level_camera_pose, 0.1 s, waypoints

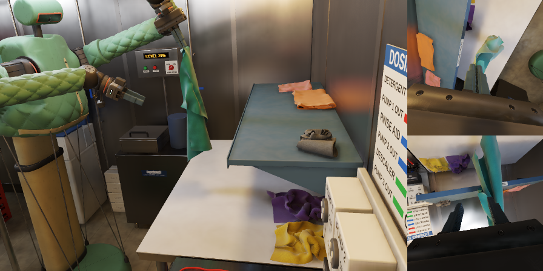R -260 288 1226, 86 50 6, -7 0 100, 50. L -87 102 1292, 39 92 -2, -91 39 15, 2. Base. Camera 1646, -3 34 94, 100 8 0
R435572556586550506493500600050 L478526573539592498409539515002 B500500500

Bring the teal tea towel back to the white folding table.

R436571557586550505494500600046 L479526572538593499408538503000 B499500500
